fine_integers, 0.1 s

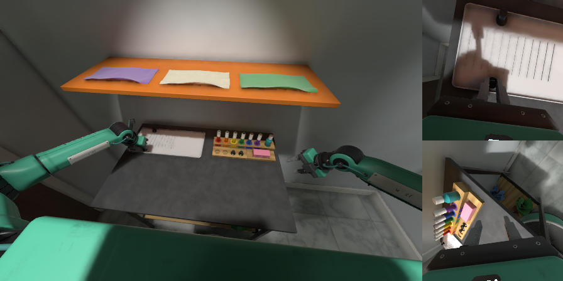R 514 -341 95, 35 35 -87, -62 -61 -50, 50. L 600 446 29, 34 0 -94, -1 -100 0, 16. Base. Head 6 49. Camera 132 8 669, 66 7 -75, 10 -100 0
51351,-34135,9477,-24446,10215,-2671,5036,59976,44636,2936,30933,-85,5426,1593,0,0,0,995,8492

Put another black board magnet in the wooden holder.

51332,-34127,9490,-24437,10214,-2663,5036,59965,44631,3637,30930,-82,5450,1227,-2,4,1,991,8486
